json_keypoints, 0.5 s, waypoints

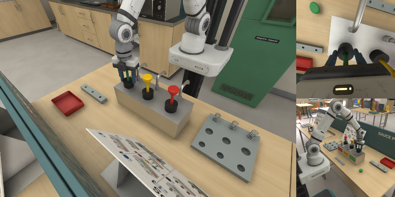R 554 -95 164, 0 0 -100, -32 95 0, 53. Base. Camera 903 322 556, -55 -46 -70, -63 78 -2
{"arm": {"points": [553.7, -95.6, 284.5, 565.3, -130.3, 164.4, 542.0, -60.7, 164.5]}, "base": [0.0, 0.0, 0.000]}

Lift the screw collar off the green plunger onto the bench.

{"arm": {"points": [553.2, -95.8, 291.2, 564.8, -124.9, 171.1, 541.2, -66.5, 171.2]}, "base": [-0.1, 0.0, 0.000]}
